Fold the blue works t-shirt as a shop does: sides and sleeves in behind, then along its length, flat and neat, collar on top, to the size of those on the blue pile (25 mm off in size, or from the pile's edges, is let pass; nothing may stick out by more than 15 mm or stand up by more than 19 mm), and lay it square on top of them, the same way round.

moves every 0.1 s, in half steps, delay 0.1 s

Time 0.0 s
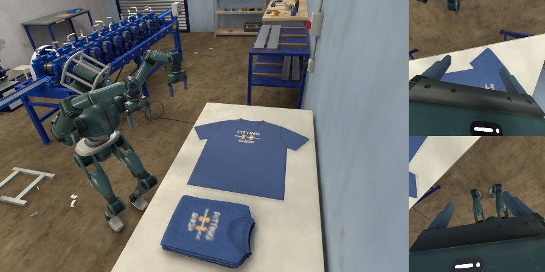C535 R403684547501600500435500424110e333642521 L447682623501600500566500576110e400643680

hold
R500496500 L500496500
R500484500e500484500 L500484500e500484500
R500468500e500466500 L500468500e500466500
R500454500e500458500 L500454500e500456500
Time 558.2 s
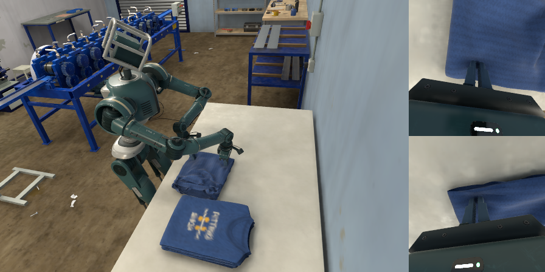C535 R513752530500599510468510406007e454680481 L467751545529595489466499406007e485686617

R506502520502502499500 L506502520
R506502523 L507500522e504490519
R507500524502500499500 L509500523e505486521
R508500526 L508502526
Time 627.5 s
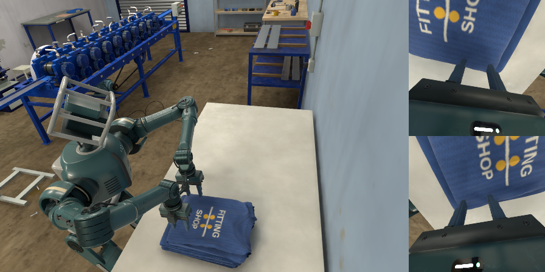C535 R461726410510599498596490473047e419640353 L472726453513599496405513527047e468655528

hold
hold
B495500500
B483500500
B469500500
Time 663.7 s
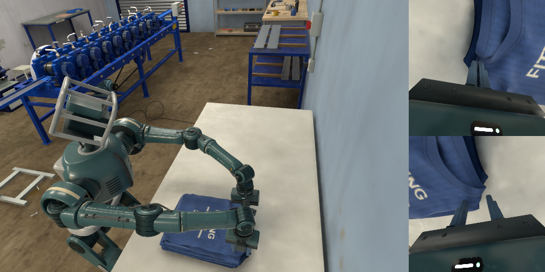C535 R517734387497600507596505473042e443672380 L526737430501599485404505527002e474676492

R496512501
R496514501499500503500
R498514497
R500514500
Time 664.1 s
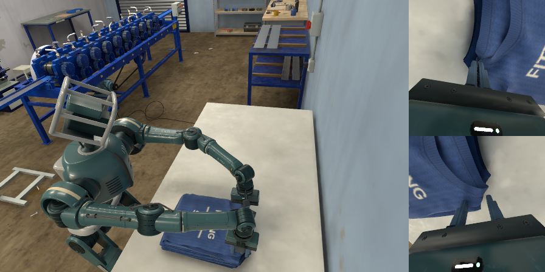C535 R516736387494600506596507473042e444674382 L526737430501599485404505527002e474676492

R500510500
R500504500
hold
hold
R498502501498500501497
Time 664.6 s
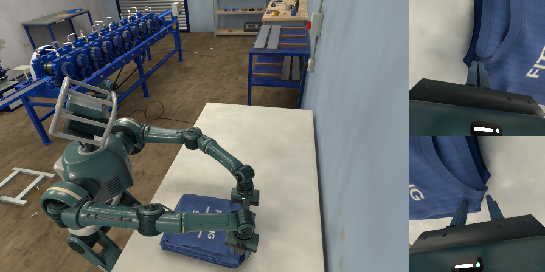C535 R516738387494600506596507473042e444676383 L526737430501599485404505527002e474676492

R496502501498500501492
R496500501
R496500501502500499492
R494502502
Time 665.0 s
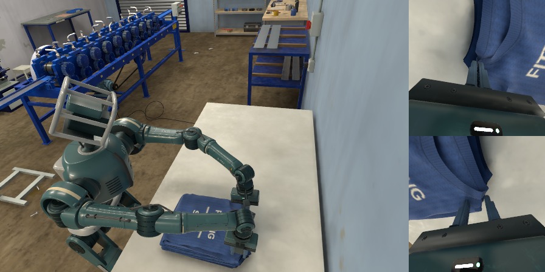C535 R515738387494600506596508473030e444675382 L526737430501599485404505527002e474676492

R496500501500500500497
R496500501
R495500503500500500494
R496500501
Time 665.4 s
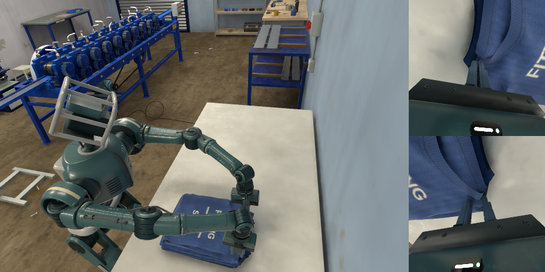C535 R514738387494600506596507473019e443673378 L526737430501599485404505527002e474676492

R496500501501500502494
R494500502
R494500502500498500496
R494500502
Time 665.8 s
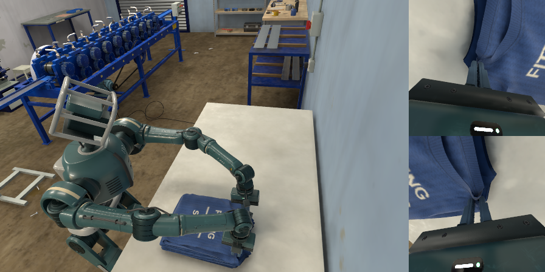C535 R512738388494600506596508473009e442672376 L526737430501599485404505527002e474676492

R494502502
R496502501
R496500501
hold
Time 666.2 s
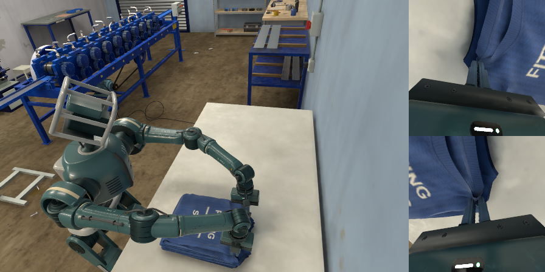C535 R511738388494600506596508474009e442670374 L526737430501599485404505527002e474676492

hold
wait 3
R500502500499500498506
R503502501498500497500
R504500499498500494500
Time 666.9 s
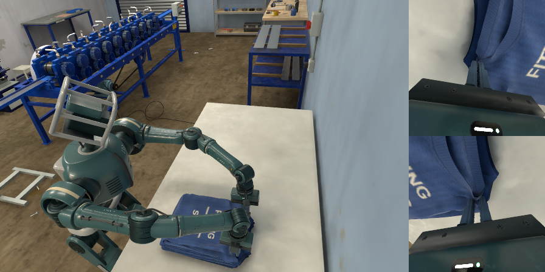C535 R511738388495600506596507474015e441669373 L526737430501599485404505527002e474676492

R506500498499500491505
R505500497498502489500
R506500498496500491505
R506498498496500491500
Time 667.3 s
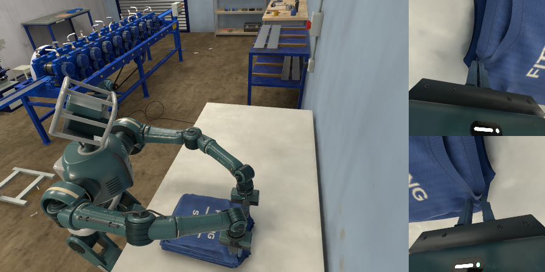C535 R512738388501600504596500473024e440667370 L526737430501599485404505527002e474676492

R506498498499500491505
R506498498499500491500
R506500498497500492503
R506500498498500494500
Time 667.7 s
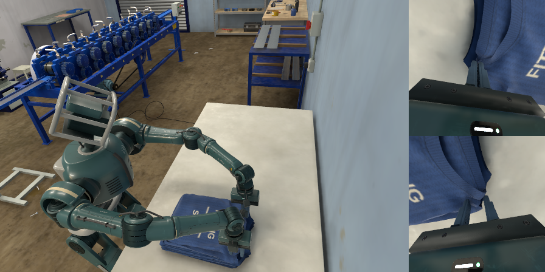C535 R514737387508600502596493473033e439665367 L526737430501599485404505527002e474676492

R504500499498500494500
hold
hold
hold
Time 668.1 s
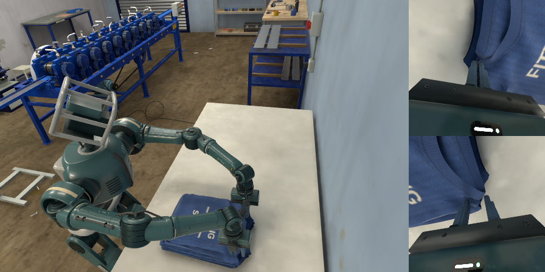C535 R514737387511599501596489473033e438664366 L526737430501599485404505527002e474676492

hold
R500500500501500502497
R498500501501500502493
R497500502
R496500501499500503493
R496500501
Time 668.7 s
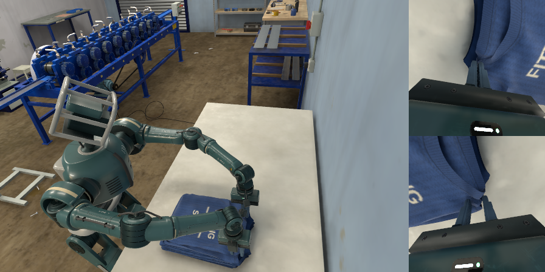C535 R514737388511599502596490473026e438664366 L526737430501599485404505527002e474676492

R497500502500500500495
R497498502
R497498499500500500495
R496500501
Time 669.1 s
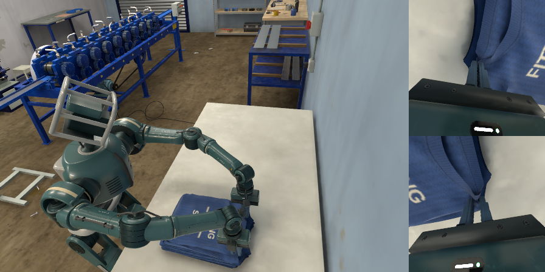C535 R513737388510599502596491473014e438663366 L526737430501599485404505527002e474676492

R496500501500500500495
R496500501500500500495
R496500501
R497500502
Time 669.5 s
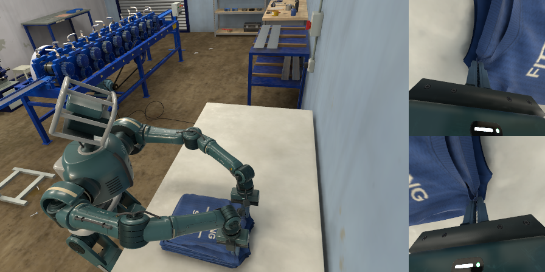C535 R512736388510599502596491473005e437663365 L526737430501599485404505527002e474676492

hold
R500502500500500500490
hold
hold
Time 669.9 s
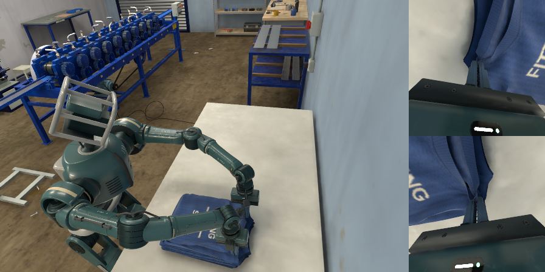C535 R512736388510599502596491473004e437662365 L526737430501599485404505527002e474676492

hold
R500496500 L500500500
R502492499 L501494497
R502490496 L501490497499500498500
R504490495499500498500 L502488496499500496500
